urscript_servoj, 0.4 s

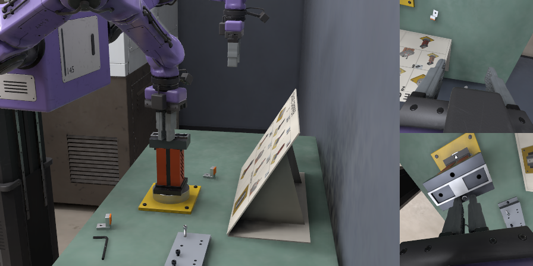R joints 123 17 56 118 92 67 -14, 369 -22 195, 0 0 -100, 99 -15 0, 13. L joints 144 66 44 108 76 108 7, 461 337 331, 0 -1 -100, -12 99 0, 72. Torso joints 822. Base. Camera 788 -1147 593, -27 91 -31, 96 28 0
servoj([2.1386, 0.2918, 0.9788, 2.0558, 1.6132, 1.1703, -0.2525]) # right
rq_move(221) # right
servoj([2.5094, 1.1485, 0.7708, 1.8924, 1.3244, 1.8822, 0.1164]) # left
rq_move(61) # left
set_torso([0.822])
set_base([0.000, 0.000, 0.0000])

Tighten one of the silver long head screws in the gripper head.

servoj([2.1285, 0.2937, 0.9826, 2.0423, 1.6067, 1.1811, -0.6103]) # right
set_base([0.000, 0.000, -0.0001])
